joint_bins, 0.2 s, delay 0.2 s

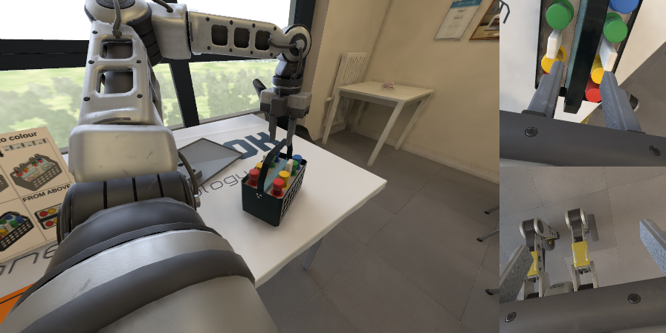R joints 107 49 -70 112 -65 115 -109, 351 -198 1047, 0 0 -100, 0 -100 0, 110. L joints -13 122 18 104 -59 85 46, 379 382 986, 0 0 -100, 42 -91 0, 38. Torso joints 303. Base. Head 58 36. Camera 86 74 1192, 43 69 -59, 85 -53 0

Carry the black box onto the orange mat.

128 128 128 128 128 128 128 255 124 125 125 132 123 121 130 88 128 128 128 128 128 128
